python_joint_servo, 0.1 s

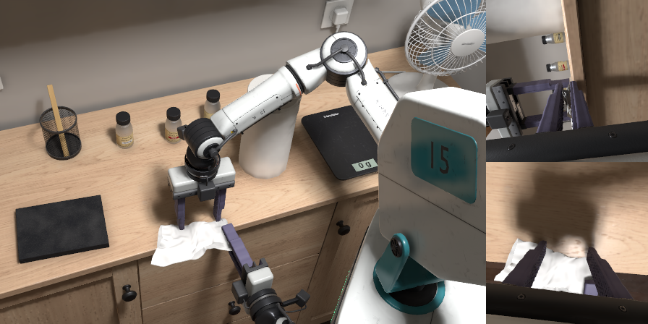R joints 114 36 -126 97 -72 67 100, 480 -200 853, 0 0 -100, -74 -67 0, 71. L joints 69 -2 -128 103 -38 -78 -152, 408 -194 852, 73 -69 -2, -1 1 -100, 12. Torso joints 306. Camera 176 516 1962, 19 -62 -76, -92 -39 9
right.servo_j([1.985, 0.621, -2.205, 1.702, -1.262, 1.163, 1.746])
right.gripper.move(0.071)
left.servo_j([1.203, -0.028, -2.227, 1.791, -0.664, -1.356, -2.645])
left.gripper.move(0.012)
torso.move(0.306)

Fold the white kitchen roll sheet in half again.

right.servo_j([1.981, 0.623, -2.208, 1.706, -1.265, 1.157, 1.750])
left.servo_j([1.190, -0.031, -2.236, 1.772, -0.676, -1.353, -2.634])
left.gripper.move(0.000)
